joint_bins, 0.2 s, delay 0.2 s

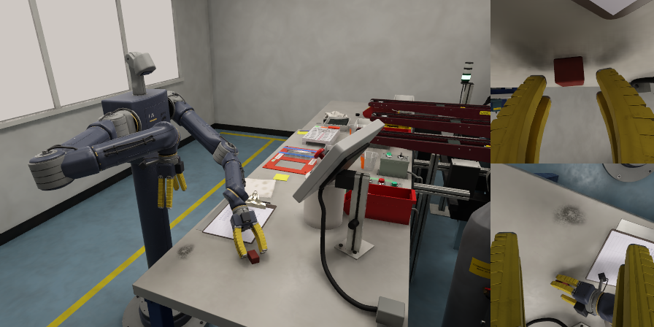R joints 95 78 -86 133 -123 117 -171, 385 -403 1085, 0 0 -100, -12 99 0, 110. L joints 62 -18 -83 50 -153 40 17, 677 -381 892, 49 -63 -60, 79 62 -1, 58. Camera 973 -1339 1661, -29 88 -38, 95 31 -3

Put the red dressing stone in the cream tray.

128 128 128 128 128 128 128 255 128 127 128 127 129 128 127 131
